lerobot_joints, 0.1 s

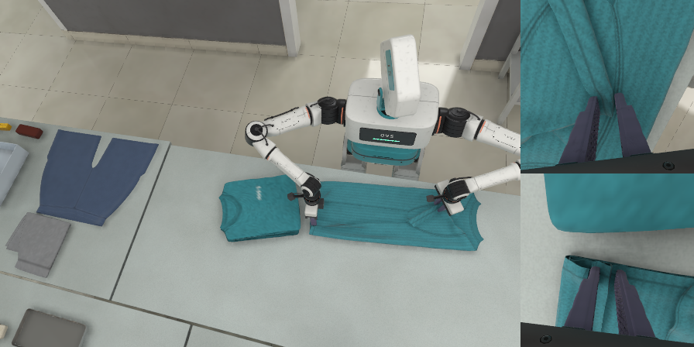R joints 109 58 -121 123 -98 67 -29, 418 -249 827, 17 1 -99, -98 -7 -17, 21. L joints 108 70 -118 137 -85 78 5, 274 251 834, -14 -6 -99, -85 -50 15, 21. Torso joints 300. Base. Camera 1002 -42 2540, -40 -26 -88, -23 96 -18
{"right_j1.pos": 108.9, "right_j2.pos": 58.1, "right_j3.pos": -121.0, "right_j4.pos": 122.6, "right_j5.pos": -98.3, "right_j6.pos": 67.3, "right_j7.pos": -29.1, "right_grip.pos": 16, "left_j1.pos": 107.9, "left_j2.pos": 69.7, "left_j3.pos": -117.9, "left_j4.pos": 136.6, "left_j5.pos": -84.9, "left_j6.pos": 78.1, "left_j7.pos": 4.5, "left_grip.pos": 17, "t1.pos": 300.0, "forward.pos": 0.0, "left.pos": 0.0, "turn_left.pos": 0.0}

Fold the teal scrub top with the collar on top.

{"right_j1.pos": 108.8, "right_j2.pos": 57.3, "right_j3.pos": -120.6, "right_j4.pos": 121.3, "right_j5.pos": -94.3, "right_j6.pos": 69.0, "right_j7.pos": -31.0, "right_grip.pos": 16, "left_j1.pos": 107.2, "left_j2.pos": 69.1, "left_j3.pos": -117.7, "left_j4.pos": 137.2, "left_j5.pos": -84.1, "left_j6.pos": 77.3, "left_j7.pos": 5.4, "left_grip.pos": 17, "t1.pos": 300.0, "forward.pos": 0.0, "left.pos": 0.0, "turn_left.pos": 0.0}
